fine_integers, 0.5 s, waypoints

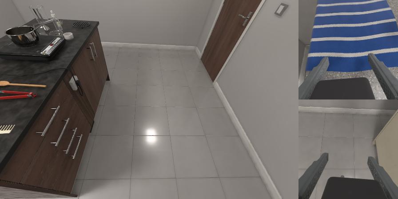R 61 59 903, 5 64 -77, 100 -8 0, 80. L 510 408 966, 68 2 -73, 3 -100 0, 80. Base. Camera -503 -208 1453, -65 6 -76, 2 100 6
6147,5857,90300,-18929,-17533,-6862,8000,51049,40828,96583,-29117,-498,-11486,8000,0,0,0

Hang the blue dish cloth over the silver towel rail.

6156,5859,89173,-18931,-17536,-6860,8000,51057,40837,95472,-29119,-498,-11481,8000,0,0,0
